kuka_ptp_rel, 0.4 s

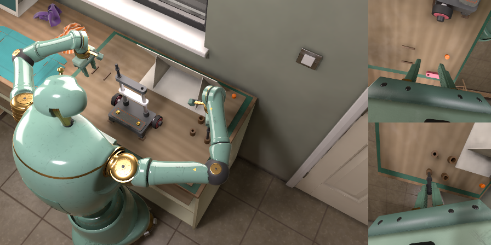R joints 111 67 -91 103 -124 119 56, 483 -367 992, 0 1 -100, 87 50 0, 12. L joints 82 54 -56 119 146 -145 -151, 439 260 982, 0 0 -100, -100 0 0, 44. Torso joints 259. Base. Camera -167 -631 2248, 41 25 -88, 52 -85 0

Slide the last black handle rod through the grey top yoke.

R: PTP_REL {A1 1.08, A2 -0.18, A3 -0.03, A4 -0.31, A5 -0.12, A6 1.30, A7 -0.80}
R: GRIP(0.0)
